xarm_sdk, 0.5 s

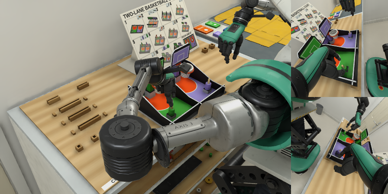R 345 -214 146, -11 1 -99, 7 100 0, 18, tips 15 24 124, 15 70 125, 6 44 74, -10 40 66, -22 39 60. L 367 113 106, -22 -13 -97, -55 84 1, 20, tips 14 -22 124, 15 -71 125, 7 -43 74, -10 -41 66, -21 -40 59. Base. Camera -109 700 707, 57 -54 -62, -69 -72 0
right.set_servo_cartesian([344.8, -214.2, 145.8, 180.0, -6.0, 176.2])
right.set_gripper_position(162)
right.move_thumb(15.0, 23.5, 124.3)
right.move_index(15.1, 69.7, 125.5)
right.move_middle(6.2, 43.9, 74.2)
right.move_ring(-9.6, 39.9, 66.2)
right.move_little(-21.6, 39.2, 59.9)
left.set_servo_cartesian([367.5, 113.2, 106.4, 179.6, -14.7, -146.9])
left.set_gripper_position(176)
left.move_thumb(14.4, -22.2, 124.3)
left.move_index(15.3, -71.0, 124.9)
left.move_middle(6.7, -43.2, 74.1)
left.move_ring(-9.6, -40.7, 65.8)
left.move_little(-20.9, -39.6, 59.3)
base.move(0.0, 0.0, 0.0)

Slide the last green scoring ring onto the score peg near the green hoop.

right.set_servo_cartesian([344.9, -214.4, 145.5, 180.0, -6.0, 176.2])
right.set_gripper_position(163)
right.move_thumb(14.9, 23.7, 124.2)
right.move_index(15.0, 69.4, 125.4)
right.move_middle(6.1, 43.9, 73.8)
right.move_ring(-9.6, 39.8, 66.1)
right.move_little(-21.5, 39.2, 60.0)
left.set_servo_cartesian([369.6, 159.6, 136.2, 179.9, -13.1, -152.5])
left.set_gripper_position(181)
left.move_thumb(14.5, -22.1, 124.3)
left.move_index(15.2, -71.0, 124.9)
left.move_middle(6.7, -43.2, 74.2)
left.move_ring(-9.6, -40.7, 65.9)
left.move_little(-20.8, -39.6, 59.4)
base.move(0.0, 0.1, 0.0)
